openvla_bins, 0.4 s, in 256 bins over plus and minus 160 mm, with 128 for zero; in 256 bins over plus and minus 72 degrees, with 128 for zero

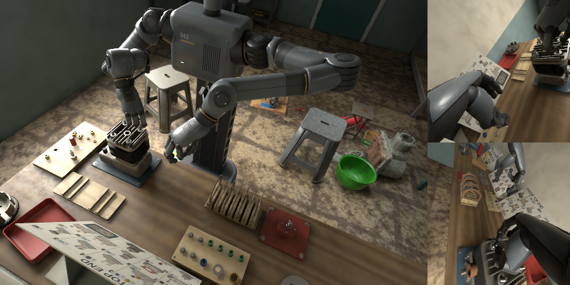R -268 -65 904, -10 69 72, 41 69 -60, 3, tips 16 32 108, 25 58 109, 6 45 64, -14 43 57. L -94 32 773, -9 68 72, 86 -31 40, 47, tips 17 -15 124, 26 -78 125, 6 -78 125, -13 -40 66. Base. Camera 832, 9 -69 -72

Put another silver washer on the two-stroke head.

129 131 128 128 128 128 0 128 128 128 128 128 128 128 128 128 128 128 128 128 128 128 128 128 128 126 128 128 128 128 128 128 128 128 128 128 128 128 128 128 128
